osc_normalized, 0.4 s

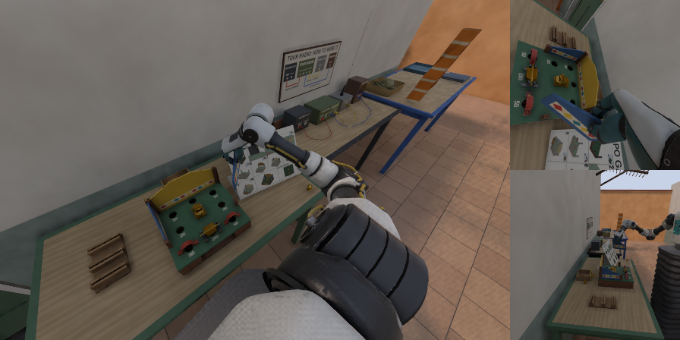R 450 -363 323, 10 -18 -98, 74 68 -4, 0, tips 15 39 124, 24 54 126, 8 54 126, -10 41 58, -20 38 54. Base. Head -46 46. Camera 48 -63 784, 48 -50 -72, -72 -70 0

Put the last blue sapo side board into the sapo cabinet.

[0.143, 0.071, -0.113, 0.018, -0.074, 0.341, 1.00, 0.000, 0.000, 0.000, 0.000, 0.000, 0.000, 0.000, 0.000, 0.000, 0.000, 0.000, 0.000, 0.000, 0.000, 0.000, 0.000, 0.000, 0.000, 0.000, 0.000]
